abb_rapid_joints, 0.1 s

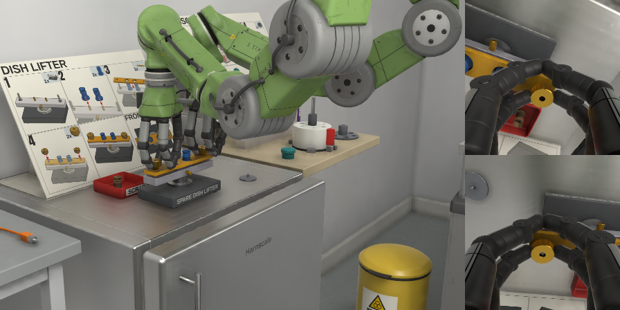R joints -12 -6 47 71 119 149 38, 490 -115 89, 0 0 -100, -4 100 0, 0, tips 18 -4 146, 18 7 146, -18 18 146, -18 -18 146. L joints -22 11 27 76 116 152 63, 506 25 92, 0 0 -100, -25 97 0, 0, tips 18 4 146, 18 -6 146, -18 -18 146, -18 17 146. Torso joints 789. Base. Camera -214 927 422, 51 -82 -27, -85 -53 1
T_ROB_R: MoveAbsJ [-11.6,-5.7,47.2,71.5,118.8,148.9,38.2], vmax, fine, tool0;
T_ROB_R: g_MoveTo 0.0;
T_ROB_R: Set_thumb [18.4,-4.4,145.7];
T_ROB_R: Set_index [18.4,6.5,145.9];
T_ROB_R: Set_middle [-18.4,17.8,146.1];
T_ROB_R: Set_ring [-18.4,-18.2,146.4];
T_ROB_L: MoveAbsJ [-22.1,11.0,27.3,76.3,116.2,152.5,62.5], vmax, fine, tool0;
T_ROB_L: g_MoveTo 0.0;
T_ROB_L: Set_thumb [18.3,4.0,145.5];
T_ROB_L: Set_index [18.4,-6.0,145.6];
T_ROB_L: Set_middle [-18.4,-17.6,145.8];
T_ROB_L: Set_ring [-18.4,17.4,145.7];
Set_torso [789.4];
Set_base [0.0,0.0,0.0];

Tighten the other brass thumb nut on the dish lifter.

T_ROB_R: MoveAbsJ [-11.7,-5.7,47.2,71.5,118.8,149.0,38.3], vmax, fine, tool0;
T_ROB_R: g_MoveTo 0.5;
T_ROB_R: Set_thumb [18.4,4.6,141.4];
T_ROB_R: Set_index [18.4,-6.6,139.3];
T_ROB_R: Set_middle [-18.4,4.9,141.3];
T_ROB_R: Set_ring [-18.4,-4.0,141.1];
T_ROB_L: MoveAbsJ [-22.1,10.5,28.0,75.9,116.3,152.4,59.5], vmax, fine, tool0;
T_ROB_L: Set_thumb [18.3,-10.5,137.1];
T_ROB_L: Set_index [18.4,17.3,132.4];
T_ROB_L: Set_middle [-18.4,7.5,135.2];
T_ROB_L: Set_ring [-18.4,-6.8,135.0];
Set_base [0.0,-0.1,0.0];
